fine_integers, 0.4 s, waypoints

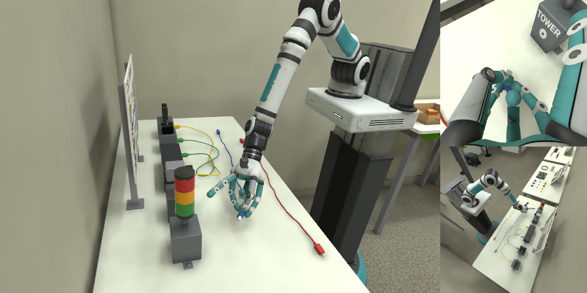R 604 356 66, 36 56 -75, 15 -82 -55, 8, tips 0 -14 140, 111 -36 130, 1 1 142, 12 -17 93, -25 -7 153. Base. Camera 838 958 597, -23 -86 -46, -97 24 5
60377,35581,6583,-24843,-404,-5313,802,0,-1376,13986,11144,-3647,12975,59,121,14196,1213,-1706,9305,-2498,-683,15293,0,0,0

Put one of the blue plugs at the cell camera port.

60380,34757,6983,-27433,-483,-6021,1036,0,-1401,13983,11171,-3655,12950,-488,-205,13848,1183,-1663,9355,-1622,-404,14940,-18,-24,-1
